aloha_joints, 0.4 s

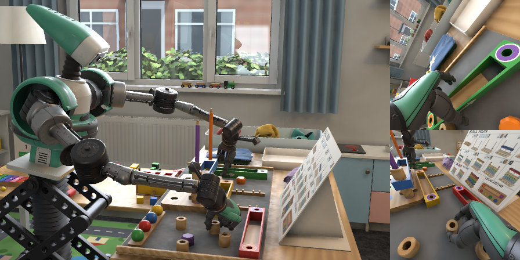R joints 70 38 -47 41 105 -79 -40, 608 -285 32, -34 41 -85, 77 64 0, 15, tips 16 25 124, 15 65 125, 6 45 63, -10 43 56, -22 42 51. L joints 93 30 -99 60 65 -104 114, 585 306 33, -24 -1 -97, -2 -100 2, 90, tips 15 6 124, 24 -99 125, 7 -99 126, -10 -40 66, -22 -39 60. Torso joints 191. Base. Camera 731 -1541 549, -14 97 -19, 99 15 1
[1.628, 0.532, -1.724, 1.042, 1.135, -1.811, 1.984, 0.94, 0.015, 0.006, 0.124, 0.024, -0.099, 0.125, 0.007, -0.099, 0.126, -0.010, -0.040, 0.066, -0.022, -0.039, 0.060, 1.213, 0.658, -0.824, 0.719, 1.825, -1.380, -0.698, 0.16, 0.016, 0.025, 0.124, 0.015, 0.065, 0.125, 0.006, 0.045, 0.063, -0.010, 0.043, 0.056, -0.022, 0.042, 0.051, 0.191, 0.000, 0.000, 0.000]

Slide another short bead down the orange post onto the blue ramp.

[1.625, 0.527, -1.712, 1.036, 1.148, -1.816, 1.992, 0.95, 0.015, 0.006, 0.125, 0.024, -0.100, 0.125, 0.007, -0.099, 0.126, -0.010, -0.040, 0.065, -0.021, -0.039, 0.059, 1.213, 0.658, -0.824, 0.718, 1.825, -1.380, -0.698, 0.00, 0.017, 0.036, 0.121, 0.016, 0.054, 0.123, 0.006, 0.045, 0.063, -0.010, 0.043, 0.055, -0.021, 0.041, 0.052, 0.191, 0.000, 0.000, 0.000]
